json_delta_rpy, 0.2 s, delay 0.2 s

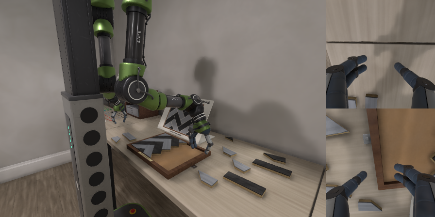R 347 -292 864, 0 4 -100, -1 100 4, 59, tips 0 -39 145, 12 37 146, -12 37 146. L 227 445 860, -3 0 -100, 100 -6 -3, 59, tips 0 39 146, 12 -38 146, -12 -38 146. Base. Camera -252 -744 1235, 61 77 -21, 78 -62 -1

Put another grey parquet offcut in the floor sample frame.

{"right": {"position": {"x": -8.5, "y": -13.1, "z": 0.3}, "rotation": {"roll": 0.2, "pitch": -0.1, "yaw": -7.9}}}
